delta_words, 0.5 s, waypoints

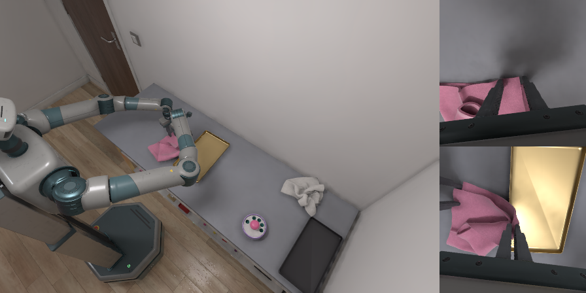R -231 1166 808, -1 100 0, 74 1 -67, 6. L -336 1265 972, -2 100 -3, 75 3 66, 45. Base. Camera 1283, -1 83 56, 100 1 0

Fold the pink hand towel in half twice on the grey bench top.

R right 1 up 1 tipaway 0 close 2 L left 6 near 7 tipaway 3 tipright 3 close 20 B500500500
